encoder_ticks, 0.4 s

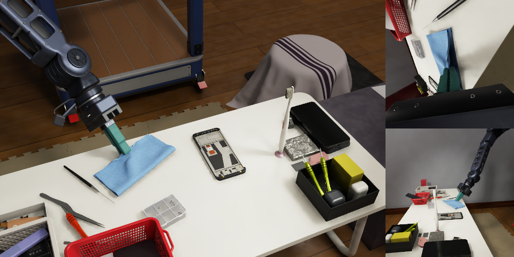R joints 54 106 42 88 -16 -17 12, 853 -181 25, 64 31 -71, -64 -31 -71, 3. Camera 1554 -300 716, -68 28 -67, 39 92 -1
2667,3250,2530,3054,1865,1854,2189,3

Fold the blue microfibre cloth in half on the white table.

2668,3250,2529,3054,1865,1854,2189,15
